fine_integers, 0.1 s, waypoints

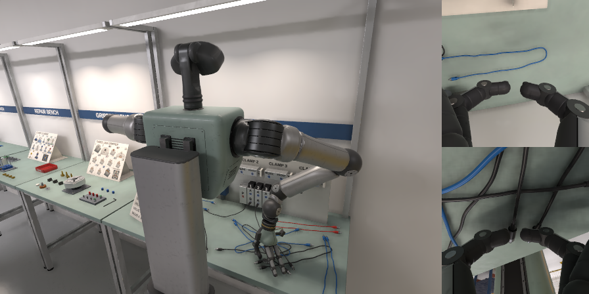R 195 -187 15, -25 9 -96, -52 -86 6, 11, tips 0 -16 129, 23 103 129, 0 13 130, -23 103 129. L 458 501 203, 6 -3 -100, 34 94 0, 11, tips 0 15 129, 23 -101 130, 0 -14 131, -23 -101 130. Base. Camera -594 -458 793, 83 47 -31, 48 -88 -5
19504,-18675,1468,-29787,8402,4209,1134,0,-1568,12920,2303,10261,12920,0,1336,13045,-2303,10260,12923,45750,50070,20268,5306,30278,-215,1103,0,1510,12880,2303,-10129,13043,0,-1363,13073,-2303,-10122,13049,0,0,0

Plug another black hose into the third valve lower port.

19503,-18549,710,-29603,8805,4148,1109,0,-1487,12846,2303,10221,12887,0,1408,13074,-2303,10200,12977,45694,50067,20294,5306,30275,-216,1192,0,1562,12896,2303,-10282,12943,0,-1408,13078,-2303,-10312,12938,57,-31,-1
